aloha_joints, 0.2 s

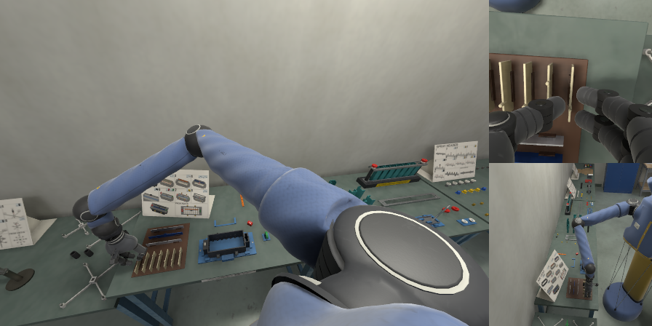R joints 85 9 -110 89 -70 -6 111, 718 101 69, 0 0 -100, 52 86 0, 11, tips 0 -18 177, 15 16 178, -15 16 178. Torso joints 900. Base. Camera 125 -60 874, 61 -52 -59, -65 -76 0
[1.477, 0.153, -1.916, 1.551, -1.214, -0.096, 1.944, 0.07, 0.000, -0.018, 0.177, 0.015, 0.016, 0.178, -0.015, 0.016, 0.178, 0.900, 0.000, 0.000, 0.000]

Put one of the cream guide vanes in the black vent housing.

[1.473, 0.151, -1.917, 1.546, -1.211, -0.097, 1.941, 0.08, 0.000, -0.018, 0.177, 0.015, 0.016, 0.178, -0.015, 0.016, 0.178, 0.900, 0.000, 0.000, 0.000]
